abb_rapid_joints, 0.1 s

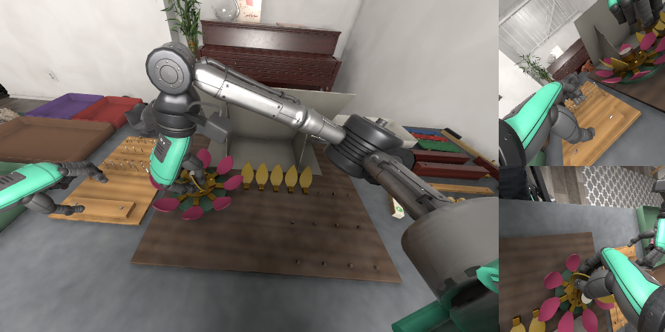R joints 90 22 -66 106 88 -100 -35, 420 -3 142, 23 -37 -90, -37 82 -44, 0, tips 16 39 124, 21 53 125, 6 50 124, -11 43 56, -22 41 51. L joints 107 94 -107 127 96 -19 -16, 491 239 96, 33 -26 -91, -71 57 -42, 58, tips 15 -10 124, 24 -84 125, 6 -83 126, -10 -41 66, -21 -39 60. Torso joints 182. Base. Camera 172 -27 429, 67 -25 -70, -29 -95 6
T_ROB_R: MoveAbsJ [90.0,22.4,-66.4,105.9,88.2,-100.2,-34.6], vmax, fine, tool0;
T_ROB_R: g_MoveTo 0.0;
T_ROB_R: Set_thumb [16.2,39.4,123.5];
T_ROB_R: Set_index [20.8,53.4,124.9];
T_ROB_R: Set_middle [6.0,50.3,124.0];
T_ROB_R: Set_ring [-10.5,43.1,56.1];
T_ROB_R: Set_little [-21.8,41.4,50.7];
T_ROB_L: MoveAbsJ [106.7,94.1,-107.0,126.8,96.5,-19.4,-15.9], vmax, fine, tool0;
T_ROB_L: g_MoveTo 58.5;
T_ROB_L: Set_thumb [15.5,-10.1,124.2];
T_ROB_L: Set_index [23.5,-83.7,125.5];
T_ROB_L: Set_middle [6.1,-83.4,125.5];
T_ROB_L: Set_ring [-10.0,-40.6,66.0];
T_ROB_L: Set_little [-21.1,-39.0,59.9];
Set_torso [182.4];
Set_base [0.0,0.0,0.0];

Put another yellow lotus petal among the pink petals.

T_ROB_R: MoveAbsJ [90.6,19.1,-67.0,102.4,88.6,-100.6,-41.0], vmax, fine, tool0;
T_ROB_R: g_MoveTo 0.5;
T_ROB_R: Set_thumb [18.1,71.4,106.5];
T_ROB_R: Set_index [19.9,37.2,117.6];
T_ROB_R: Set_middle [4.5,34.4,114.0];
T_ROB_R: Set_ring [-10.8,43.4,56.0];
T_ROB_R: Set_little [-21.0,40.6,51.3];
T_ROB_L: MoveAbsJ [106.7,94.1,-107.0,126.8,96.6,-19.3,-16.0], vmax, fine, tool0;
T_ROB_L: g_MoveTo 58.8;
T_ROB_L: Set_thumb [15.8,-10.2,124.3];
T_ROB_L: Set_index [23.5,-84.6,125.5];
T_ROB_L: Set_middle [6.1,-83.6,125.5];
T_ROB_L: Set_ring [-10.0,-40.9,65.9];
T_ROB_L: Set_little [-21.6,-39.6,59.2];
Set_base [-0.2,0.0,0.0];
